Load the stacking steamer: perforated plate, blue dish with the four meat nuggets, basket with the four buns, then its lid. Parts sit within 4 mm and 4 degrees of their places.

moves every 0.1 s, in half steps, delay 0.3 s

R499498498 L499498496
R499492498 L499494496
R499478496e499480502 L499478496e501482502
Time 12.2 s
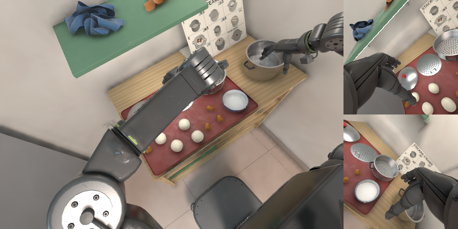C562 R579622359500600500441500581081t513490603i518589604m503589605r489590602l476588586e655608309 L494607328500600500559500419080t513510603i518411604m503410605r489410602l476412586e462563248

R501460496e500462500 L501462498e501464502
R501448496e500448500 L501448498e501450502
R501450496e500448500 L501450496e501450502
R499460498e500458500 L499462496e499462502
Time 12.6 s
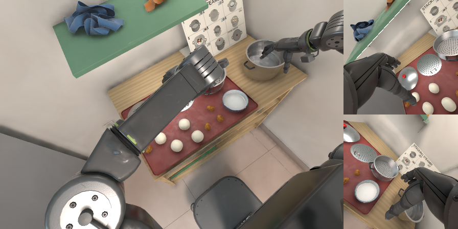C562 R579619359500600500441500581081t513490603i518589604m503589605r489590602l476588586e655605309 L494604328500600500559500419080t513510603i518411604m503410605r489410602l476412586e462561248

hold
R499492498
L499498498
hold
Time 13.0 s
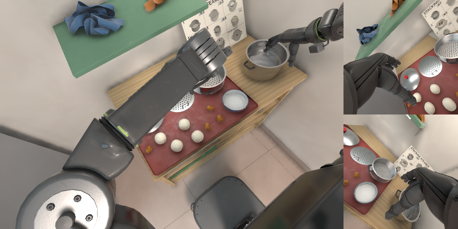C562 R579612359500600500441500581081t513490603i518589604m503589605r489590602l476588586e655597309 L495597328500600500559500419080t513510603i518411604m503410605r489410602l476412586e462553248

hold
hold
R512522501506498508500 L481508478e490488478
R524550509510494517500 L462522460502502501500e478474452
R543582516515490529500 L437536436502504501500e468464424
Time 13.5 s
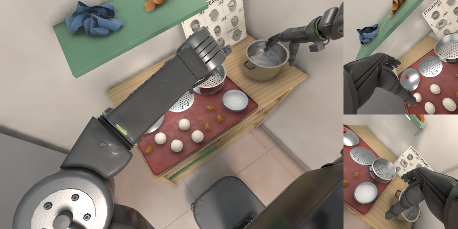C562 R579612359500600500441500581081t513490603i518589604m503589605r489590602l476588586e655598309 L494597328500600500559500419080t513510603i518411604m503410605r489410602l476412586e462553248

R552602521520488539500 L421544419502504501500e455472408
R563622526522484546500 L407552405502504501500e438498397
R565636529524482548500 L399558396502504501500e425526391
R552644527522474548500e475616418 L391562394501504502500e417552383
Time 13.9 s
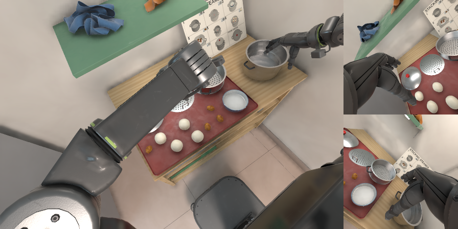C562 R584622362488599505438488578081t513490603i518589604m503590605r489590602l476588586e660612297 L487601321499600501558501418080t513510603i518411604m503410605r489410602l476412586e457548236

R527642520517464544500e451612459 L391564394501504502500e421568376
R475614501508452531500e445584509 L391566394501506502500e433578369
R423580480499442516500e455542549 L391566392501506502500e448584360
R380540462494438498500e469500579 L391566392501506502500e463596354
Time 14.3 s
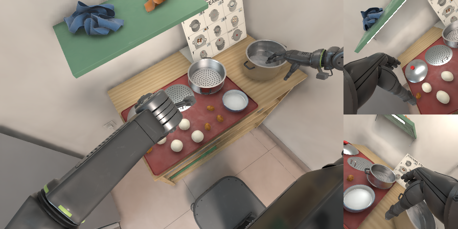C562 R593646367458590513436461566081t513490603i518589604m503590605r489590602l476588586e657632282 L469612303499600503556503417080t513510603i518411604m503410605r489410602l476412586e443555215

R358514449492438485500e474472599 L391564392501504502500e480612353
R348498442494440477500 L391564392501504502500e498616354
R349492440495440474500 L391564392501504502500e517616359
R351492441498440472500e416488613 L391564392501504502500
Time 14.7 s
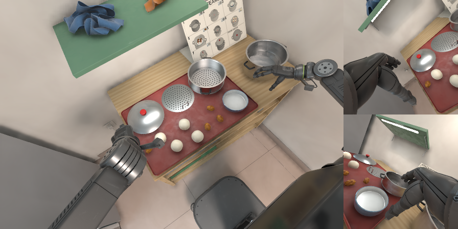C562 R578659364448585496421454541081t513490603i518589604m503590605r489590602l476588586e650636293 L450623285498600505552505415080t513510603i518411604m503410605r489410602l476412586e435572189

R350492443500440471500e385510604 L393564393501504502500
R346492442503440474500e365506603 L403558402501504502500
R342492441505440474500e353486600 L413552413501504502500
R344492441507440475500e345466593 L431542428
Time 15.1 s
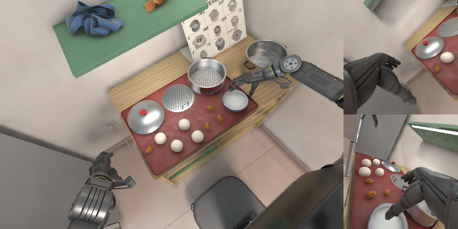C562 R552659352468592476405469509081t513490603i518589604m503590605r489590602l476588586e637633313 L431635266497600506550507413080t513510603i518411604m503410605r489410602l476412586e440592165

R348494442511442476500e333452581 L447532445501502502500
R360492445512446479500e336444564 L470516467
R377494450514452481500e348438544 L488506484
R401494459513462485500e370444525 L499500496500500500500
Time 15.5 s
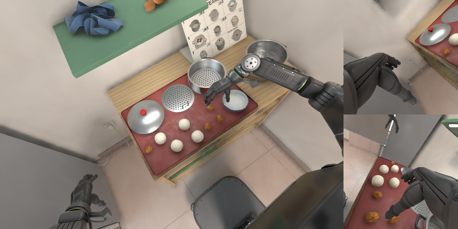C562 R524659342493595471405484473081t513490603i518589604m503590605r489590602l476588586e609629329 L416644252496600508547508412080t513510603i518411604m503410605r489410602l476412586e447599154

R426494468509470490500e399454511
R457496482505482495500
R484496491504492499500
R499498498
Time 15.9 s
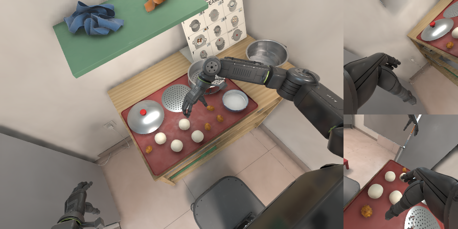C562 R503658333512597478416498446081t513490603i518589604m503590605r489590602l476588586e585620335 L413646249496600508547509412080t513510603i518411604m503410605r489410602l476412586e448600153

hold
hold
hold
hold
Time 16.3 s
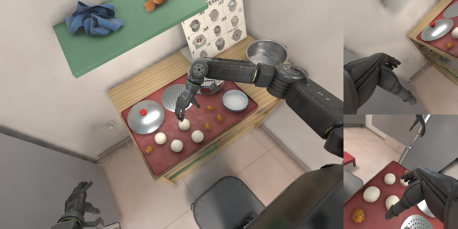C562 R500658332514597481419500441081t513490603i518589604m503590605r489590602l476588586e582618335 L413646249496600508547509412080t513510603i518411604m503410605r489410602l476412586e448600153

L504496499
R504498499
hold
hold
hold
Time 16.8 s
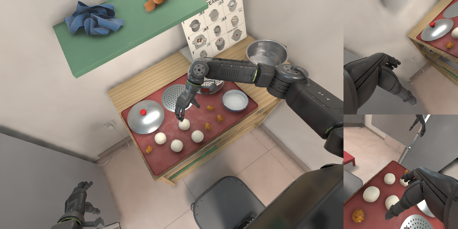C562 R499658332514597481419500441081t513490603i518589604m503590605r489590602l476588586e582618335 L413646249496600508547509412080t513510603i518411604m503410605r489410602l476412586e448600153

B503500499
B513498495
B527496491
B538495488
B543495486
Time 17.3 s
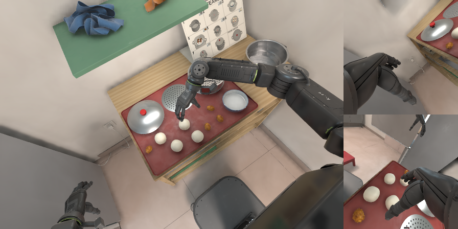C562 R500658332514597481419500441081t513490603i518589604m503590605r489590602l476588586e581618337 L413645249496600508547509412080t513510603i518411604m503410605r489410602l476412586e447600156

B543494485
B537495487
B526497491
R508494492 B513498495
